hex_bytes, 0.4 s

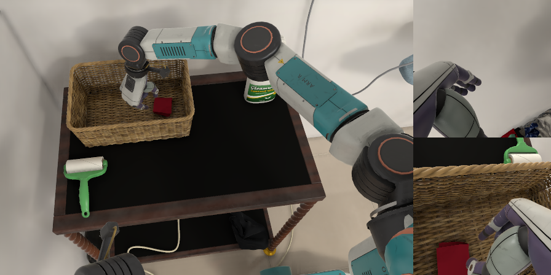R -150 858 619, 32 88 34, -60 47 -65, 15, tips 15 24 122, 15 71 123, 7 37 86, -8 31 78, -18 33 70. L -216 669 54, 0 100 0, 99 0 14, 93, tips 15 10 122, 21 -103 119, 4 -105 123, -13 -106 119, -28 -102 98. Camera 943, 2 87 50, 100 -3 0

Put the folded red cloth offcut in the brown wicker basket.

7C27F566A9A58838D5D76800800800800800800800800800800800800800800800800800800800800800000800800800800800800800800800800800800800800800
